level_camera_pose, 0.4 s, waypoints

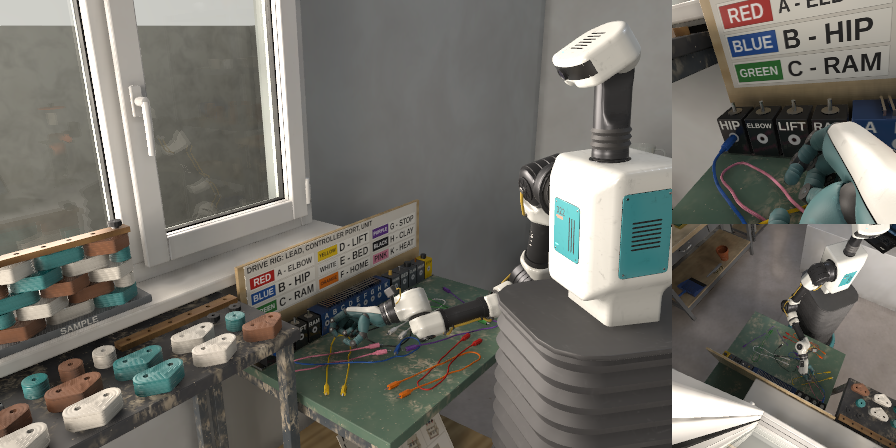R -23 726 1269, -63 64 -44, -69 -20 70, 11, tips 18 28 106, 18 66 108, 6 43 74, -10 40 66, -21 39 60. Base. Camera 783, -1 30 95, 100 4 0
R494682567437564456431480570011t500500500i500500500m500500500r500500500l500500500 B500500500

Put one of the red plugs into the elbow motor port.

R496675566442569457419457539011
